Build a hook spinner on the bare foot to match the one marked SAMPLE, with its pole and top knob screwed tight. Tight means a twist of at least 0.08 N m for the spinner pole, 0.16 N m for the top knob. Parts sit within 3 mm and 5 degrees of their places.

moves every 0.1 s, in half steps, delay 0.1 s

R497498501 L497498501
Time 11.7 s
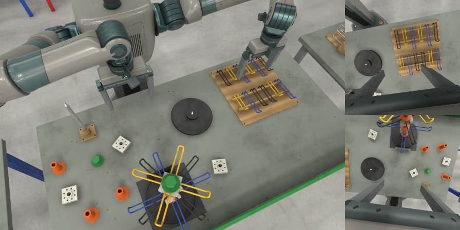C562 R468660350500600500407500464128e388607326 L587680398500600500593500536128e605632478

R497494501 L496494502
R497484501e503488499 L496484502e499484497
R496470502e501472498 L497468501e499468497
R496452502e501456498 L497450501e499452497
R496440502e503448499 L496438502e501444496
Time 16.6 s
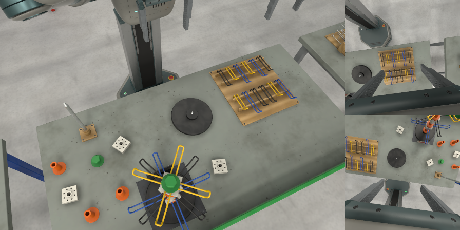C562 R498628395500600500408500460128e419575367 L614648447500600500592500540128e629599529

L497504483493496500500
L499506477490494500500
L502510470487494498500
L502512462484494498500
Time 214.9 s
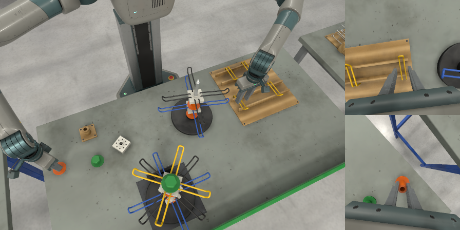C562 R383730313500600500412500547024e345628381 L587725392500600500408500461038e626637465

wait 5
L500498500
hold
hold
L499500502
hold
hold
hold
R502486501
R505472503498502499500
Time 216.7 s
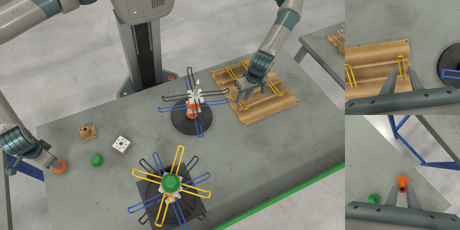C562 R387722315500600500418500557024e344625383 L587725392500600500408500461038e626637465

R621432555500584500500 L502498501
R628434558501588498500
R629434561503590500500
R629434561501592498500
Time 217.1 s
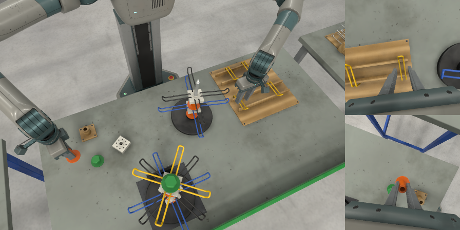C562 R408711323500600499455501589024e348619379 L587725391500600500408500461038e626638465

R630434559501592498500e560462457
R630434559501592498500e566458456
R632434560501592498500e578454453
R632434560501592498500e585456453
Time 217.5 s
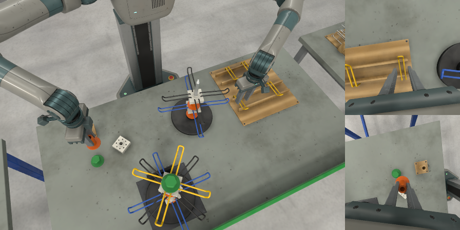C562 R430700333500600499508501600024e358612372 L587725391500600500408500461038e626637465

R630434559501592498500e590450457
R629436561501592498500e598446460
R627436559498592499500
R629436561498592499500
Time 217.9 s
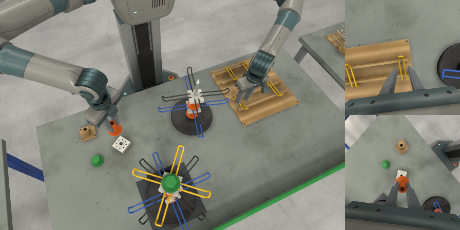C562 R453689343500600500559500581024e375603365 L587725391500600500408500461038e626637465

R630434559500592497500
R630434559501592498500e623438480
R628434558501592498500e629434489
R628436558500592500500e632432498
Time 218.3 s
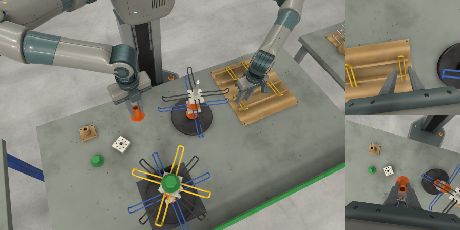C562 R476678353500600499593500537024e395592362 L587725391500600500408500461038e626637465

R627436559498592499500e630434507
R627434559498592499500e633434517
R627434559498592499500e632436526
R627436559500592497500e633440534
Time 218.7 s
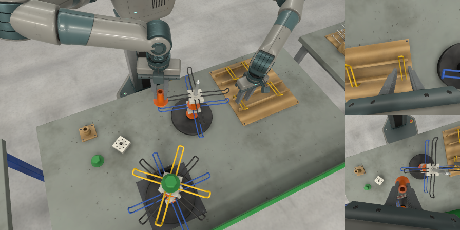C562 R498666363499600499599501483024e418580364 L587725392500600500408500461038e626637465

R626438558500592497500e629442543
R620442556501588498500
R599456547501574498500
R575476536498556499500
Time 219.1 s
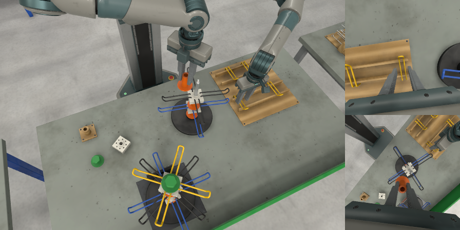C562 R520656373499600499576501435024e439570373 L588725392500600500408500461038e626637465

R542496520498532499500
R517506510
R503506502501506498500
R499504502501502498500
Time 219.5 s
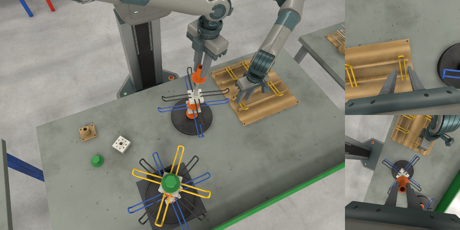C562 R528655376499600499562500421024e445569375 L588725392500600500408500461038e626637465

hold
R496498502
hold
hold
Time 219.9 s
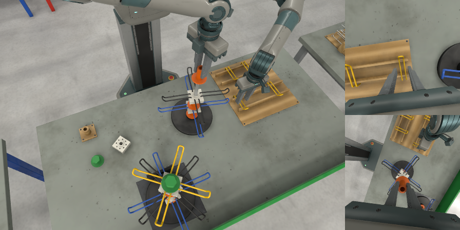C562 R528656376499600499561500421024e445569375 L588725392500600500408500461038e626637465

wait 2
R494498501
hold
R494500501
hold
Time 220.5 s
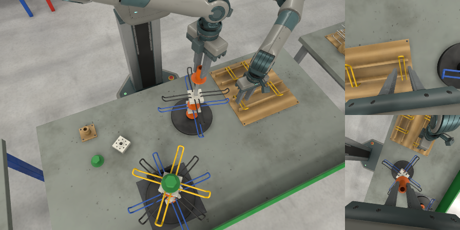C562 R528656376499600499561500421024e445569375 L588725392500600500408500461038e626637465

hold
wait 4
R497504500
R496512499500500497500
R496524499
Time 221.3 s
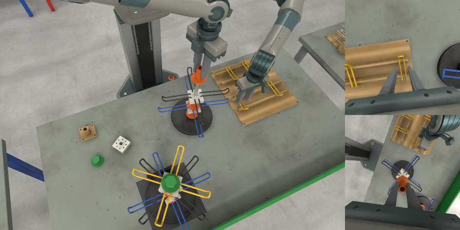C562 R527657376499600499561500421024e445569374 L588725392500600500408500461038e626637465

R496534499
R497546500
R499560502
R497576500
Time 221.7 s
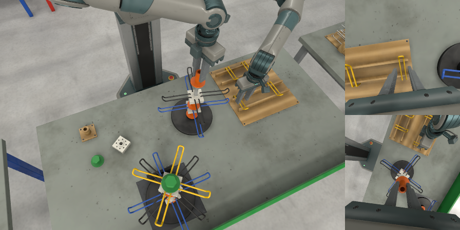C562 R527663376500600499561499421024e446573373 L587725392500600500408500461038e626637465

R497586500
R496580502
R496566502
R497542500
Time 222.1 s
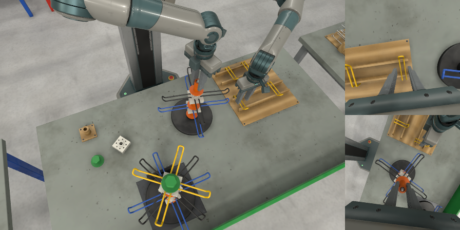C562 R527677376500600499561499421024e448579370 L588725392500600500408500461038e626637465

R496526502
hold
hold
hold
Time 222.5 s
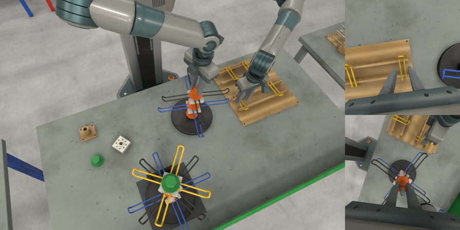C562 R527682376500600499561499421024e449581369 L588725392500600500408500461038e626637465

R497500500500500500528
hold
hold
hold
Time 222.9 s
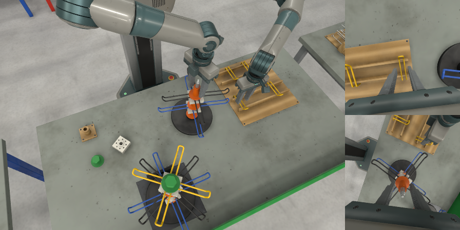C562 R527682376500600499561499421052e449581369 L588725392500600500408500461038e626637465

R496490502
R496478502
R492468497500496500500
R483462490500488500500
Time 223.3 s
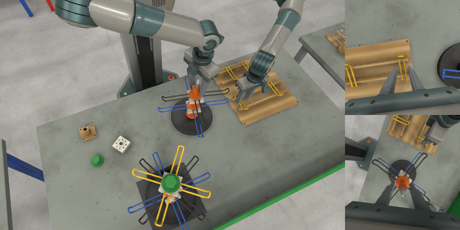C562 R527680376500600499562499421052e448580369 L588725392500600500408500461038e626637465

R463478473500474500500
R438510453500456500500
R417542433500438500503
R406564422500428500500
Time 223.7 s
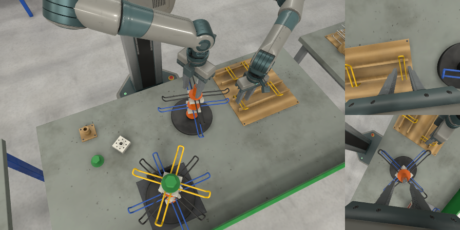C562 R519680369500600499578499438055e438583365 L588725392500600500408500461038e626637465

R398574419500424500503
R394576421500422500500
R392576427500422500500e405568471
R390576433499420502500e409564479
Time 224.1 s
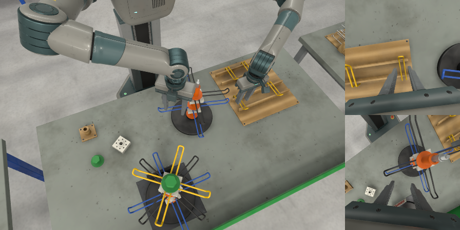C562 R501693354501600500598499479058e421595358 L588725391500600500408500461038e626637465

R386578443499420502508e407562485
R380578451499420502500e403560492
R376578460500422500505e398558498
R372578469500422500500e396558504
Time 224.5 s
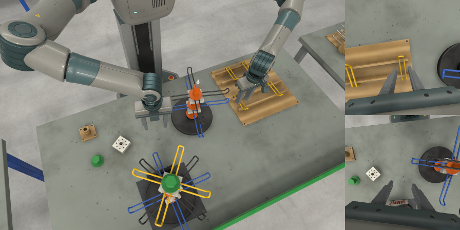C562 R481707345500600500596500527071e404605357 L587725392500600500408500461038e626637465

R370576476500422500506e399552511
R369576480499422502500
R380572483500426500505e404556520
R392564486500434500500e413564521
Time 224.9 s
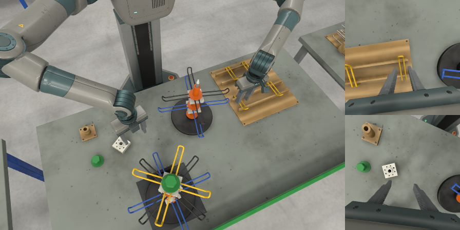C562 R459720341500600500574500567082e385614359 L587725392500600500408500461038e626637465

R415550488500448500500e432550520
R439534493499464502500e455534515
R464518496497478500500e480518508
hold
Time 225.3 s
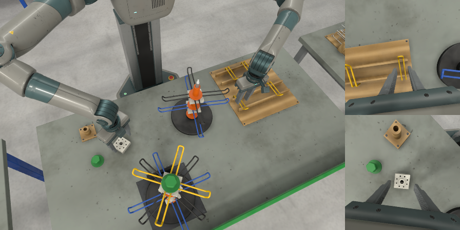C562 R447728339500600500554500584082e375621362 L587725391500600500408500461038e626637465

R494502501
R499498502500500500500
hold
hold
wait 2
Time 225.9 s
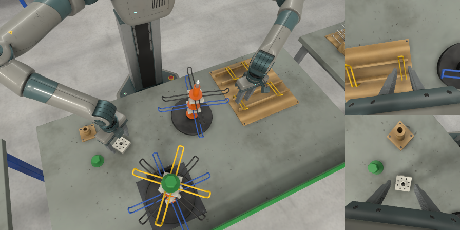C562 R446728339500600500553500585082e374621363 L587725391500600500408500461038e626638465

hold
hold
R503498502
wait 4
R500506503
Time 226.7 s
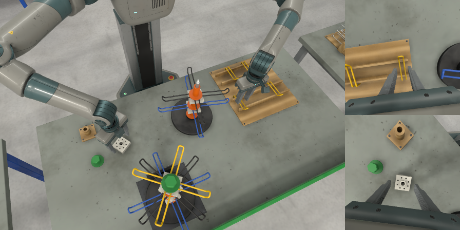C562 R447728339500600500553500585082e375621362 L587725391500600500408500461038e626638465

R500516503
R502532504
R502542504
R502538504
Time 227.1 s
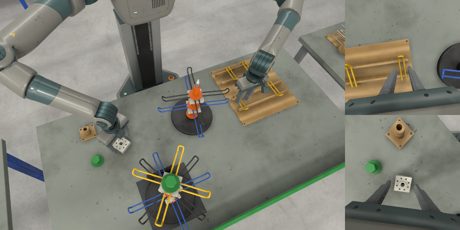C562 R447733339500600500553500585082e376623362 L587725391500600500408500461038e626638465

R500526503
R500512500
hold
hold
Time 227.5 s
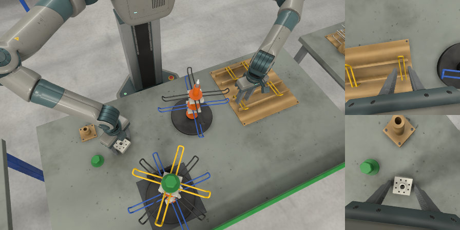C562 R447737339500600500553500585082e377625361 L587725391500600500408500461038e626638465

hold
R500498503500500500460
R500498503500500500460
R500498503500500500460
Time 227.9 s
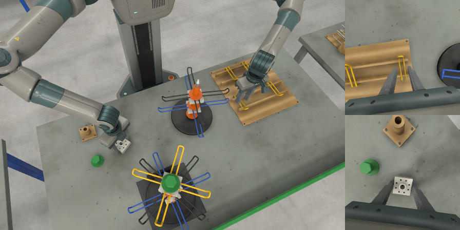C562 R447737339500600500553500585057e377626361 L587725391500600500408500461038e626638465

R499498502500500500490
R499498502500500500490
R499498502500500500490
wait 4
R500486503
R502470504500498500500
R513440509500486500500
R528416515500472500500e511454498
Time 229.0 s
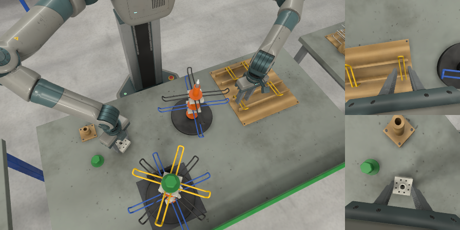C562 R447734339500600500552500585057e376624362 L587725391500600500408500461038e626638465

R550396523500450500500
R567386533500434500500
R580380540500422500500
R586378542500416500500
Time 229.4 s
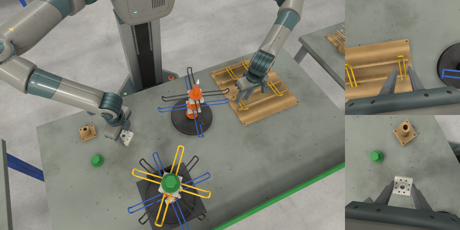C562 R456716343500600500524500597057e381613361 L587725392500600500408500461038e626637465

R586378542502414501500e569432490
R585378543502414501500
R587380543500414500500
R589384544500414500500
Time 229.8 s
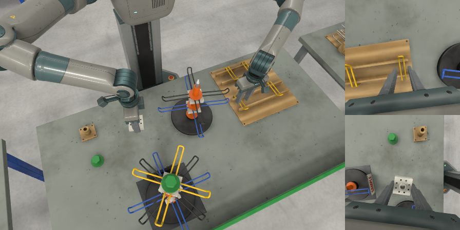C562 R471695350500600500473500596057e391602360 L587725391500600500408500461038e626637465

R595392546500414500500
R600400550500414500500
R605410553500414500500e603458500
R611420555500414500500e611462503
